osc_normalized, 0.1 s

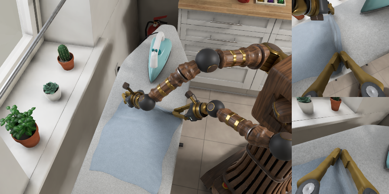R 597 -530 901, 7 -81 -58, -100 -9 -1, 2. L 455 -317 902, 41 -68 -62, -86 -52 0, 0. Camera 944 281 2007, -30 -54 -79, -85 53 -4

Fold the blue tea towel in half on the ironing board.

[-0.003, 0.001, 0.010, 0.000, 0.000, 0.000, 0.89, -0.004, 0.002, 0.004, 0.000, 0.000, 0.000, 1.00]
